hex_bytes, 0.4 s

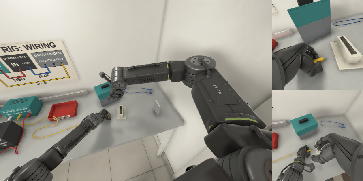R -142 440 408, -55 81 -20, 32 43 84, 25, tips 13 21 104, 20 58 105, 5 58 105, -8 34 56, -18 32 50. L -192 667 433, 41 89 19, 43 0 -90, 1, tips 15 -28 90, 17 -47 91, 5 -37 57, -8 -34 51, -18 -33 47. Base. Head -23 43. Camera 665, 0 68 73, 100 0 0

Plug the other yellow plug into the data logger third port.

82D8057B87F370F580B838008008008008008008008008008008008008008008008818226DC7E980C7D3FFE80583281D7FB7CF8268008007EC8028017DD7FD7FC7E9800800800800800
